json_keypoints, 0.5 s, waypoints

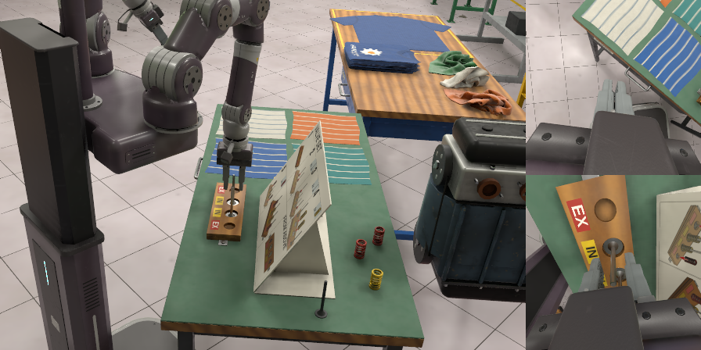R 305 -123 900, 0 0 -100, 70 -71 0, 32. L 430 379 1156, 53 -14 -84, -26 -96 0, 6. Base. Camera -600 -1136 1732, 61 61 -51, 73 -68 6
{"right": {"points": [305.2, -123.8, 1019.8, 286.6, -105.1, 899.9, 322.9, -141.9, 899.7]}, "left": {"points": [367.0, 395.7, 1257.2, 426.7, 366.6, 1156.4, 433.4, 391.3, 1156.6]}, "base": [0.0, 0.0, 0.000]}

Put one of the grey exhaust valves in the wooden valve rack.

{"right": {"points": [305.2, -126.5, 1058.5, 286.8, -107.5, 938.6, 323.1, -144.4, 938.4]}, "left": {"points": [365.3, 372.1, 1247.8, 422.3, 338.7, 1146.9, 430.5, 360.6, 1147.0]}}
